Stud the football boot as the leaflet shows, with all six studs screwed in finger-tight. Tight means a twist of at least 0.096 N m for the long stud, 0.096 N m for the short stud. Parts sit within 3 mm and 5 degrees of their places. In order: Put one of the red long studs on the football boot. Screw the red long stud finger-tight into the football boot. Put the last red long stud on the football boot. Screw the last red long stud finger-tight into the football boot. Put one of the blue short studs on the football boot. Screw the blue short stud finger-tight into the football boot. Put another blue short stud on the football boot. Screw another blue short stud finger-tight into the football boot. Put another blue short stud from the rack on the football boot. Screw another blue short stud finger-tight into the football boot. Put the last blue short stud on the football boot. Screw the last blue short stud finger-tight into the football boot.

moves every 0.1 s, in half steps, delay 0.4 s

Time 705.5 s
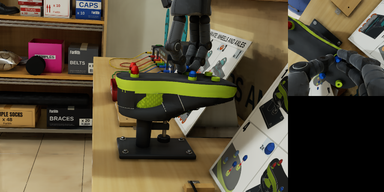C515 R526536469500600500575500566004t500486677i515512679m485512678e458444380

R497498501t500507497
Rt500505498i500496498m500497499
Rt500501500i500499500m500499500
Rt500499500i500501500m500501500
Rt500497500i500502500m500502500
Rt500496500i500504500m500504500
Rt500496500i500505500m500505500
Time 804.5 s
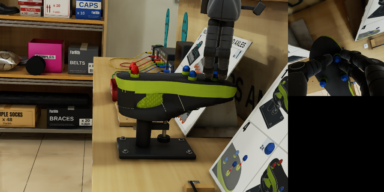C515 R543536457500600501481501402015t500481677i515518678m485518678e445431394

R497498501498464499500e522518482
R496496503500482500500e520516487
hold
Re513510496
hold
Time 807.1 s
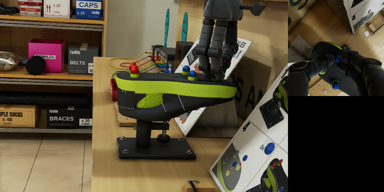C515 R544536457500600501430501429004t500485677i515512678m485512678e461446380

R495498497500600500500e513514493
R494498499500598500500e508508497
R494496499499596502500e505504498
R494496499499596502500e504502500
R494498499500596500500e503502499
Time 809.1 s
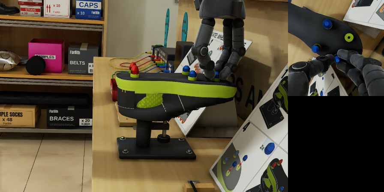C515 R542536456500600500587500549004t500485676i515512677m485511678e462447379

R497498501500500500500
hold
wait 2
Rt500505498i500498499m500497499
Rt500501500i500499500m500499500
Rt500499500i500501500m500501500
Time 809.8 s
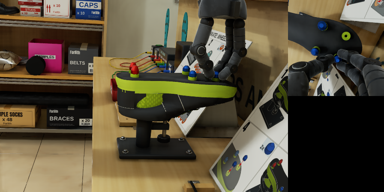C515 R542536456500600500592500540004t500485676i515512678m485512678e460445380

Rt500497500i500503500m500503500
Rt500496500i500504500m500504500
Ri500504500m500504500
Ri500503500m500503500
Rm500502500
R498496504500496500500m500502500
R498496504501484498500
R499498502501470498500
R498498499501452498500e493492505
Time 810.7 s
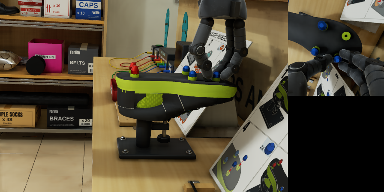C515 R542537456500600500591500540013t500481677i515517678m485516678e460445380

R497496501500436500500
R497494501500418500500
R500498500500406500500e482480518
R502498501501400498500
R499496502499398497500e477478524
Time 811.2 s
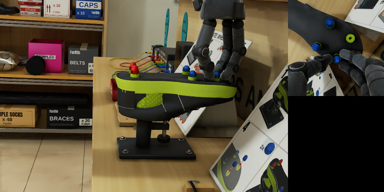C515 R542537456500600501577500564014t500481677i515517678m485518678e458444380

R499498502499398497500
R499498502500398500500e478478527
R499496502500398500500
R499496502501400498500
R499496502501402498500
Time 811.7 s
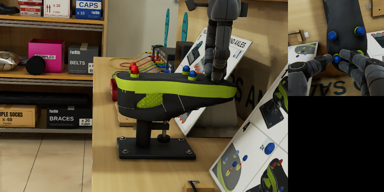C515 R543537456500600500500500600015t500481677i515517678m485518678e453438385

R499498502500404500500
R501496503499404497500e496496512
R500496504499404497500e504504500
R498498504501404498500e508504497
R498498504500404500500e506502501
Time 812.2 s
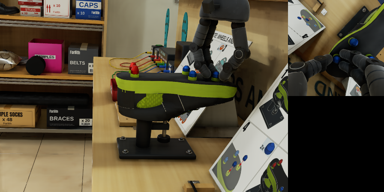C515 R543537455499600501421499561015t500481677i515517678m485518678e446432392

R497496505500404500500e505502503
R497496505500402500500e505504503
R498496504501402498500e504502500
R496496503501404498500e504502500
R495498502498404499500e504502500
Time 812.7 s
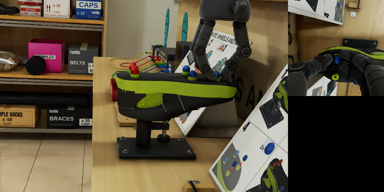C515 R544537456500600501403500477015t500481677i515517678m485518678e445431394

R496498504498404499500e506504501
R496498504500404500500e504504500
R496498503500404500500e503502499
R496496500501410498500e509506491
R496496503501422498500e521516479
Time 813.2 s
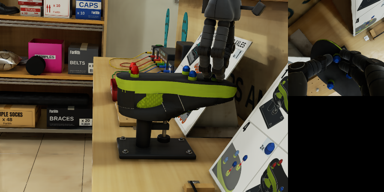C515 R543537456500600500457500410015t500481677i515517678m485518678e445431394

R497498501500440500500e529524477
R497498501500456500500e527522482
R497498501500472500500e521516484
R496496503e519514489
R496496503
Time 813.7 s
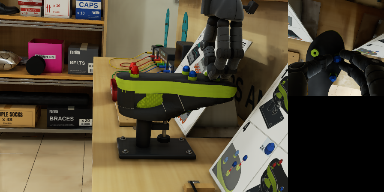C515 R543536457500600501534501406015t500481677i515517678m485518678e446432392

hold
hold
R497496501
hold
Rt500506500i500496501m500494500e511508496
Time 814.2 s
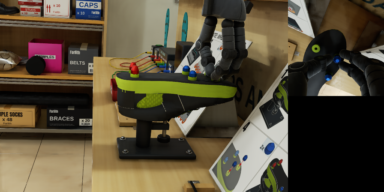C515 R543536457500600501549501413015t500481677i515517678m485518678e450436388

Re517512493
Rt500506500i500496500
Rt500500499i500494500m500494500
Ri500494499m500499499
Rt500504499i500499500m500498499
R496498503t500508498i500498498m500497498
Rt500511497i500497498m500495498
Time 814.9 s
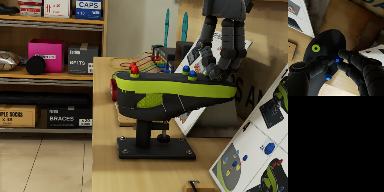C515 R543536457500600501549501413007t500484678i515514678m485513679e451437387

R497498501500506500500i500495498m500494498e515514492
R497498501500518500500t500508497i500494498e523520485
R500498500500534500500
R500498500498552499500
R500498500500570500500e515512496
R502498501500588500500
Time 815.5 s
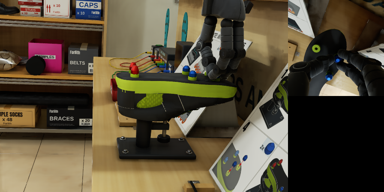C515 R543536457500600501546501411004t500486677i515513678m485512678e452437386

R500498500500598500500
R500498500499602502500
R500498500499602502500e528524489
R500498500500602500500
R498498499500602500500
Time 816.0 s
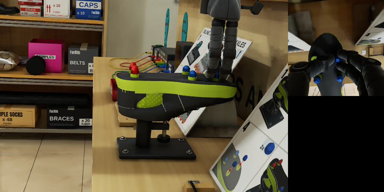C515 R543536457500600501487501401004t500485677i515512678m485511678e456441383

R499498497499602502500e522524491
R496498498499602502500
R496496498499602502500
R496498498500600500500e518520491
R496498500500598500500e511512496
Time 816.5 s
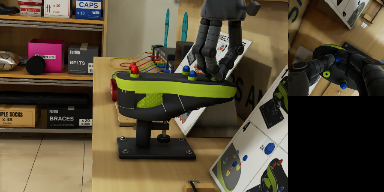C515 R544536456500600501413501451004t500485677i515512678m485511678e462448379

R494496499499598502500e507506499
R494498499499598502500i500498499e504504500
R493496501499596502500e503502499
R493496501500596500500e503502499
R494496504500596500500e503502499
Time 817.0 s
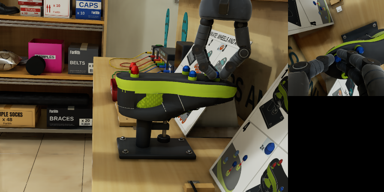C515 R544536455500600501408500540004t500485677i515510678m485512678e466452376

R494496504500598500500e504504500
R496498504500598500500i500503501m500491497e504504500
R497498505500598500500e504502502
R497496505502596501500e504502502
R497496505502596501500i500503501m500492497e504504500
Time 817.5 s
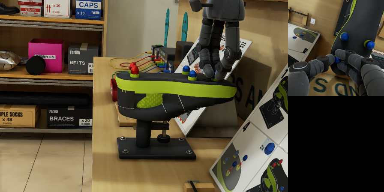C515 R543536455500600500472500596002t500486677i515506676m485515679e466452375

R497496505500596500500e504502502
R497498505500586500500e488486510
R498498504500574500500t500508497i500507503m500491496e473470518
R498498504500554500500e472470520
R500498504500538500500e479476514
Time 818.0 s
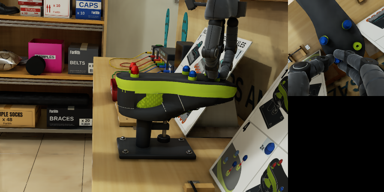C515 R542536456500600501557500582001t500486677i515503674m485515679e466452375

R501500503501520498500
R499500502501508498500i500509504m500489496
hold
R499498502
hold
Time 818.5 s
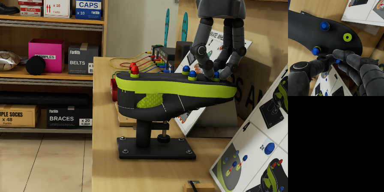C515 R542536456500600500591500542000t500487677i515502673m485516679e460445380

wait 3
Rt500504498i500506503m500493498
Rt500501500i500501501m500499500
Rt500499500i500501500m500501500
Rt500497500i500503500m500502500
Rt500496499i500505500m500504499
Rt500494500i500510502m500506499
Rt500493500i500518505m500506499
Rt500495500i500521506m500502499
Ri500521506
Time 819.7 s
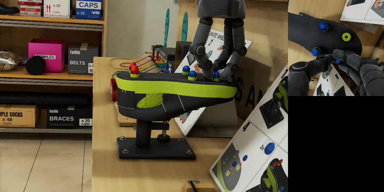C515 R542536456500600501591500541003t500484677i515502672m485518680e460445379

Ri500508502m500498500
R496496503500498500500i500499500
R497496501500494500500m500499500
R497498501500490500500
R500498500500484500500i500498500
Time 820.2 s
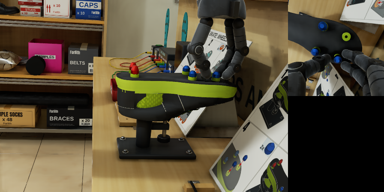C515 R542536456500600501591499541024t500477677i515525679m485522678e460445379

R500498500498478499500
R500496500498472499500
R502498501500468500500
R503498499500464500500e496494509
R503498499500462500500
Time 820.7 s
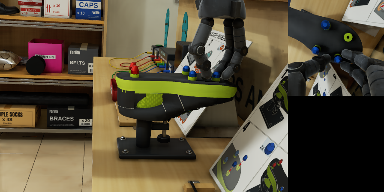C515 R542536456500600501587500549022t500477677i515522678m485521678e460445379

R502496501500462500500
R504496502500460500500
R504498502501460498500e495492511
R504498502501462498500
R503498504498466499500
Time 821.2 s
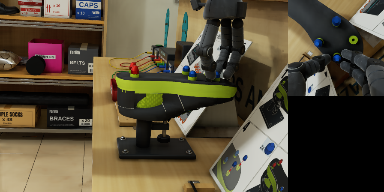C515 R543536455500600501567500574021t500477677i515521678m485521678e458443381

R502496505498470499500
R502496505500474500500
R499496502501478498500
R499498502501484498500
R499498502500492500500
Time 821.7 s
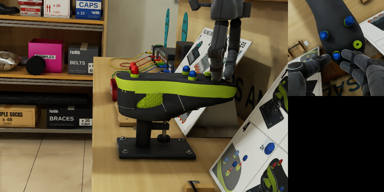C515 R544537456500600500539500592021t500477677i515521678m485521678e456440384

hold
hold
R496496503
hold
hold
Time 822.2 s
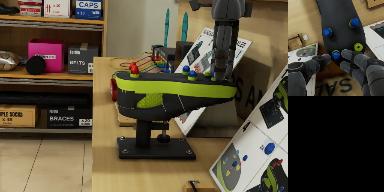C515 R545537456500600501525499597021t500477677i515521678m485521678e455440386

R497496501t500502500i500497500m500497500
R496496500t500505500i500495500m500495500
Ri500495500m500495500
Rt500505500i500495500m500495500
Rt500505500i500494500m500495500
Rt500499500i500499500m500495500
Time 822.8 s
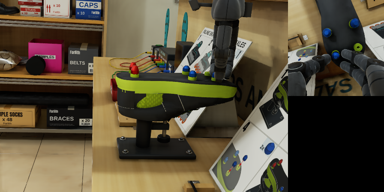C515 R545536456500600501525500597021t500477677i515521678m485521678e455440386

Rt500499500m500494500
Ri500500499m500494500
Rt500502499i500497499m500499499
Rt500510496i500491497m500496497
Rt500517493i500486495m500491495
